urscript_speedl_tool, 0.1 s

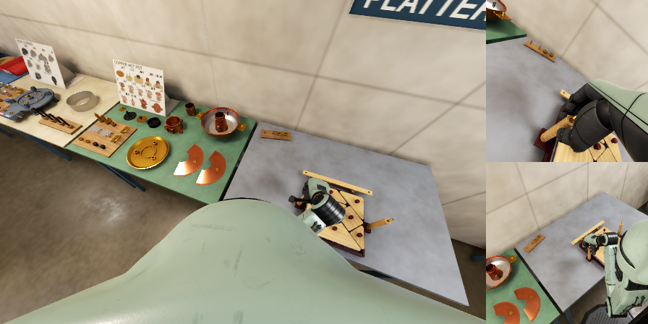R 287 702 264, 2 100 3, 41 -4 91, 15, tips 20 38 148, 32 71 150, 8 72 150, -13 52 67. Base. Camera 1656, 0 84 54, 100 0 0

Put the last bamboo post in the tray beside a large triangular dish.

speedl(in_tool([0.000, 0.000, 0.000, 0.00, 0.00, 0.00]), a=5)
rq_move(196)
set_thumb([0.000, -0.042, -0.001])
set_index([0.001, 0.064, 0.000])
set_middle([0.000, 0.062, -0.008])
set_ring([0.000, -0.020, 0.041])
set_base([0.000, 0.000, 0.00])
